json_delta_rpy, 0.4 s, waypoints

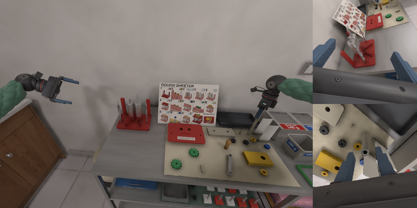R 631 -750 1042, -1 1 -100, 54 -84 -2, 40. L 847 296 1199, -11 -94 -31, -79 28 -55, 110. Base. Camera 148 -21 1569, 79 -16 -59, -20 -98 0

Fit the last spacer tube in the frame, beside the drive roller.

{"right": {"position": {"x": -4.9, "y": -2.0, "z": -59.5}, "rotation": {"roll": -0.6, "pitch": -0.6, "yaw": 0.3}}, "left": {"position": {"x": 0.1, "y": 0.4, "z": -0.2}, "rotation": {"roll": -0.1, "pitch": 0.0, "yaw": 0.0}}}
